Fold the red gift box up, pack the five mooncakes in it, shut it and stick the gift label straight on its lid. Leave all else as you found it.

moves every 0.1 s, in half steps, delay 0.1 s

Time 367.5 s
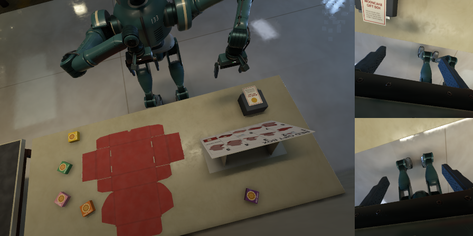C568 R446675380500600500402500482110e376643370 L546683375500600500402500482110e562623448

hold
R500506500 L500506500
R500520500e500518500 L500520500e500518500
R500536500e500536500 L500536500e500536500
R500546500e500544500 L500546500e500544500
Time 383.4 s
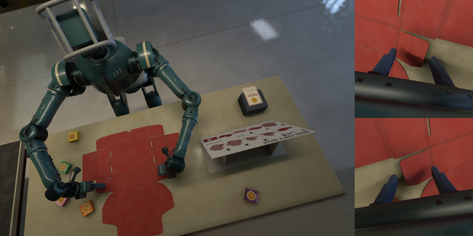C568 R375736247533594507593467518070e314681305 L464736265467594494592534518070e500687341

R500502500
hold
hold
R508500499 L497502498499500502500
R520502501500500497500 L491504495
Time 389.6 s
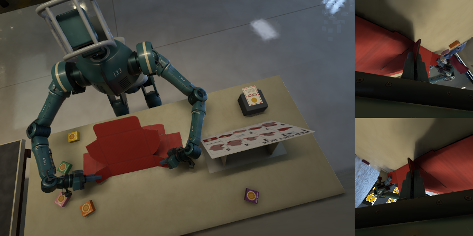C568 R378731260576562518441556558003e299700316 L458731276423562487468444424003e509707358

R496510489568556511500 L512508492567444512500
R498508493560550515500 L505508497561448507500
R497504498553548517500 L503506500556450504500
R498500506539550518500 L499502504544450499500
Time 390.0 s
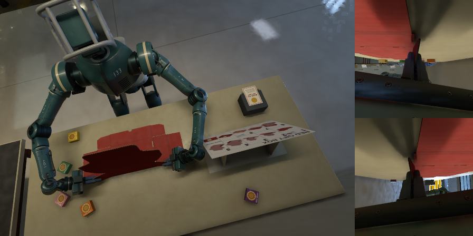C568 R376733257579559517471512595002e300700316 L460733274421559485510488401003e509707357

R498498512527552521500 L497502510532450492500
R499498520515558522500 L492500517522442485500
R501498524510564523500 L488500521518436481500
R503498525505562522500 L486500524515438481500
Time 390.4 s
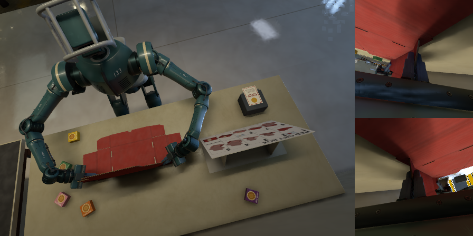C568 R376733260573568495514492599003e291696321 L459733277434568467551508414003e515704365

R505502522507558521500 L484500523514442483500
R505502517505548517500 L488500518511452486500
R502500507501524508500 L495498509506476492500
hold
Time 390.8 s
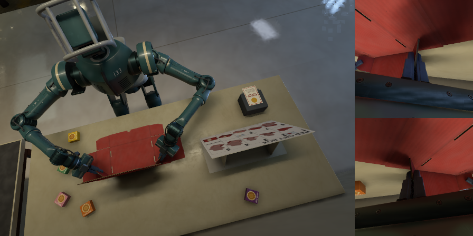C568 R377732265558576472552492585002e285690325 L456732281457576452581509441003e520699371

hold
hold
R507500508504526511500 L493502505507474491500
R515500517506552518500e523500477 L484504510511448486500
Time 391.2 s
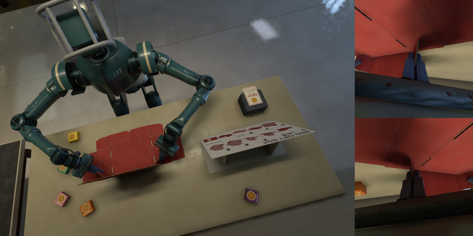C568 R378733265557577471554491583002e285690325 L456733281459577451582509444003e520699371

R519500521507564521500e541510464 L477502513512438484500
R523502519508572519500e564510449 L474502510516428487500
R526502516510578516500e587506439 L471502505516422487500
R531504512512584514500e606498434 L466504501517418488500
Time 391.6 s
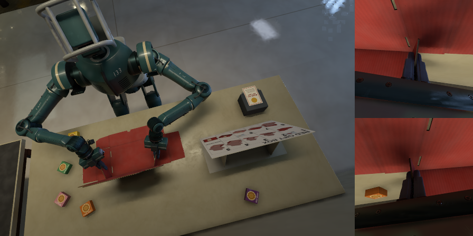C568 R383732269527584453590496544002e293691318 L450732283493584446600504494003e514700361

R528506510510574513500e605494445 L470506499516426492500
R522508505509556507500e581496465 L476508499512444497500
R510510503509532502500 L486508499509470502500e469480468
R499508502508506499500 L496506502508498503500e505472494
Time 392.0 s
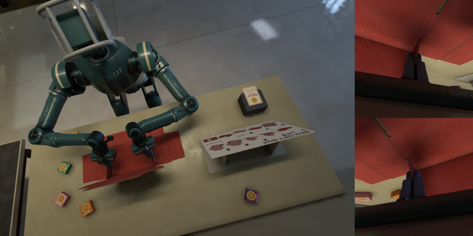C568 R389731271495587451600503496002e317690305 L445731283524587456590497543003e496699341

R487506500508480496500 L508506503507524508500
R477506500511456493500e436506526 L519506505507546511500
R472506493510438490500e416510538 L526504503506562512500e564502561
R469506488510426487500 L532504495504574514500e564506571
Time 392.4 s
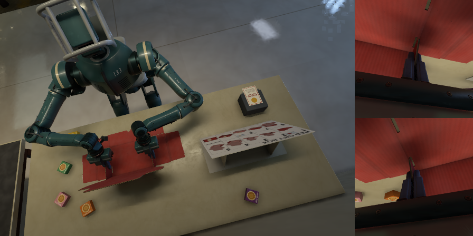C568 R386731270510589455598499521002e309690308 L447731283508588454598501519003e503697346

R468506482508422486534 L535504492503578515534e553498565
R475506483507436488500 L529502492503564512500
R486502486508460493500 L519496489504542508500
R489488491507476498500 L512490494505524507500
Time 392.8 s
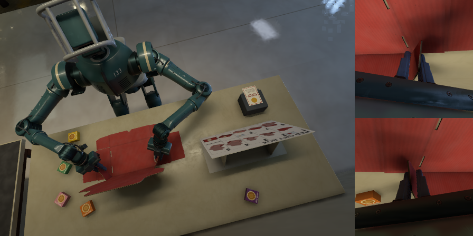C568 R380732267538588473575488565016e294691317 L454732282475588460594512468021e515697360

R487480497506486499519 L513482503505512504514
R481464505503494500500 L516464512504506501500
R473446512500498500531 L519446521501502498530
R470448525497478510500 L515450535502520488500
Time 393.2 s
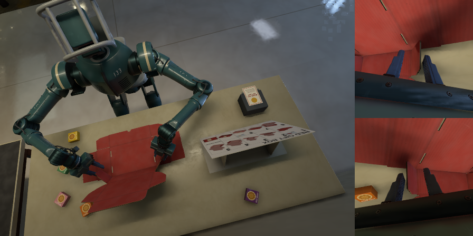C568 R375724267541589480568485572048e291688319 L457724284470589466590515460048e517693362

R472462539493450528500 L510464549504548473500
R473474547490436538500 L509472553504566463500
R473476550490430541500 L509474553505572458500
R470474550490428541500 L510474554504572457500
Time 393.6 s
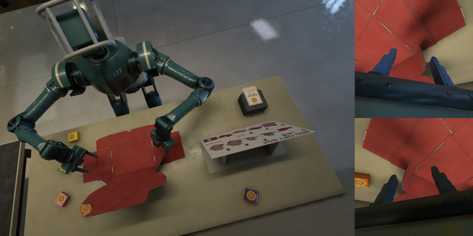C568 R370717276528595487538502592070e290683319 L459717294479595478570499429070e517689361

R471476549489426540500 L509476556504572460500
R475486547489426533500 L506486553503574467500
R481500546492422527500 L503498551502578471500
R491516544496420518500 L495514545501580483500
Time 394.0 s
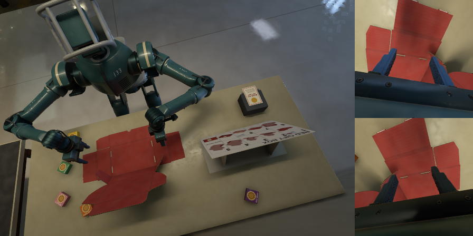C568 R364713287508599488480513597070e291678317 L461713306497599486518487403070e517683359

R499528543500418510500e486504512 L486528537503582492500
R502536540502418504500 L483536535504582495500
R503538538503416502500 L481538536504584498500
R501538537505418504500 L484536536504582498500
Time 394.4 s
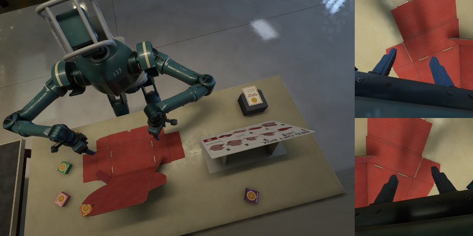C568 R363719296507599492426511566070e289680320 L458719314496599489456489411070e518685362

R502538540502416504500 L484538536504584498500
R500536541502418504500 L481538536504582498500
R502534540503418502500 L481538536504582498500e502508504
R504540531503434502500e498512503 L485544529503566500500e501514506
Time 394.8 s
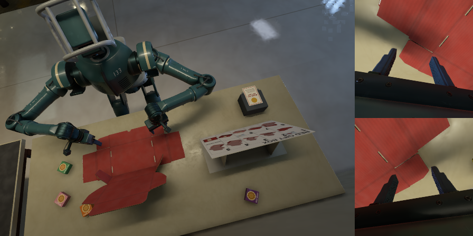C568 R363728305508600498401508508070e287684322 L454728323493600496411492455070e519689365

R502550520502460501500 L491552518501540498500e501518506
R500540510502480501500 L495542509500520500500e498518506
L499516502e500506503
R500500500 L500502500500500500500
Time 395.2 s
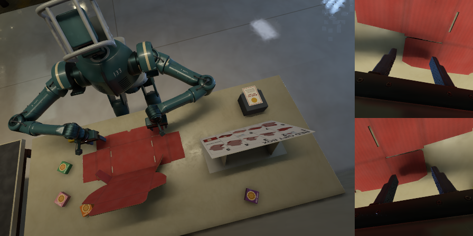C568 R364736309506600502402507480070e286687323 L452737326493600499402493481070e519692366

hold
hold
hold
L498500499
hold
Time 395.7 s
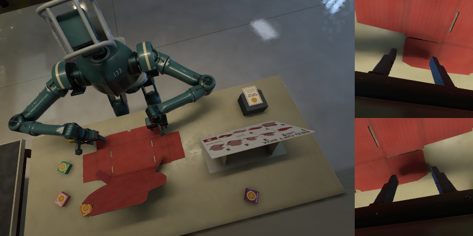C568 R364736309507600502402507481070e286687322 L452737326493600499402493481070e519692366

hold
R500524497500496500500 L499518504500498500500
R501542493498494499500 L495534509500496500500
R512530497 L486526504500496500500
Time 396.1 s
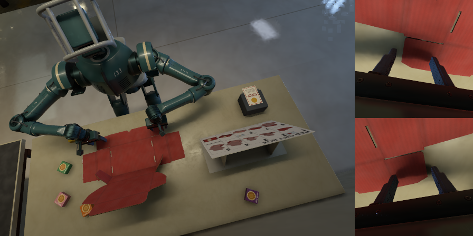C568 R364739308507600502403507479070e286688323 L451740327493600499402493479070e519692366

R523508503 L478508498
R529508505 L471508498
R526508506 L474508497
R520506503 L481506498
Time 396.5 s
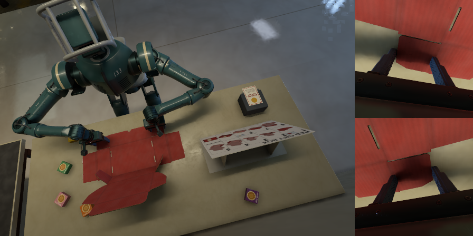C568 R366741308504600501402504478073e290690320 L448741327496600499403495478072e517694363

R518506504
hold
L487504500
R516502505503498490506 L487500500500500510507
R516498505 L487496500498500512500
